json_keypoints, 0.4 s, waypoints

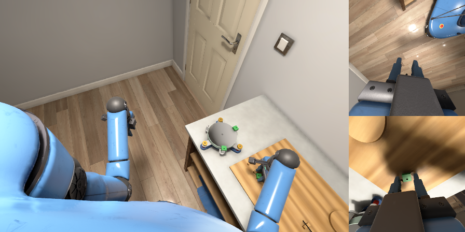R 418 -304 40, 0 -1 -100, -98 -20 0, 36. L 420 363 98, 4 -2 -100, -99 -10 -4, 30. Base. Camera 97 22 852, 53 17 -83, 31 -95 0
{"right": {"points": [418.5, -303.8, 159.9, 445.8, -298.8, 39.8, 390.8, -310.2, 40.0]}, "left": {"points": [414.8, 365.2, 217.8, 394.8, 360.8, 96.9, 444.6, 365.9, 98.9]}, "base": [0.0, 0.0, 0.000]}

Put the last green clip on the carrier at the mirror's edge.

{"right": {"points": [418.5, -303.8, 151.8, 445.9, -298.8, 31.7, 390.9, -310.3, 31.8]}, "left": {"points": [415.0, 365.4, 217.6, 395.0, 361.0, 96.8, 444.8, 366.1, 98.7]}, "base": [-0.1, 0.0, 0.000]}
